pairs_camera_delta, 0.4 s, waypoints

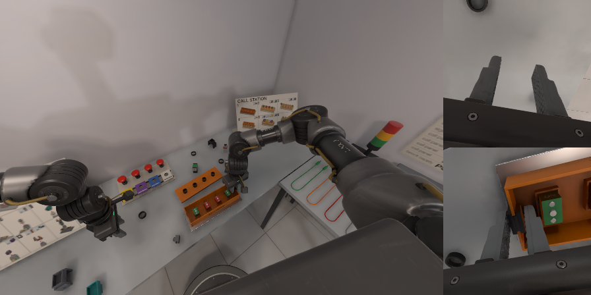R 62 202 738, 0 70 71, -85 37 -37, 18. L -360 288 539, 0 70 71, 53 61 -59, 38. Base. Camera 1458, 0 -70 -71

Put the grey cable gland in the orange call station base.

R: position x=+0 y=-10 z=-10 rotation rx=+0.1 ry=+0.0 rz=+0.1 grip=+10 | L: position x=+10 y=+2 z=+0 rotation rx=+0.0 ry=-2.4 rz=-2.5 | base forward=+0 left=+0 turn_left=+0.0
